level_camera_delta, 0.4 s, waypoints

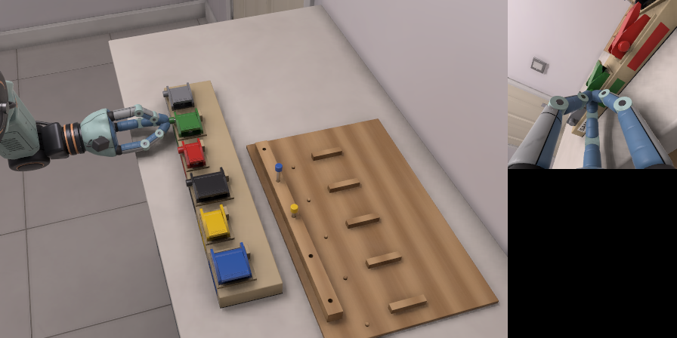R -178 751 833, 96 -1 27, 1 100 0, 0, tips 0 -6 146, 5 2 147, -5 3 147. Base. Camera 794, 0 73 69, 100 0 0

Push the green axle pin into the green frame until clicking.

R506501503500500500532t500522485i470484475m529484475 B500500500
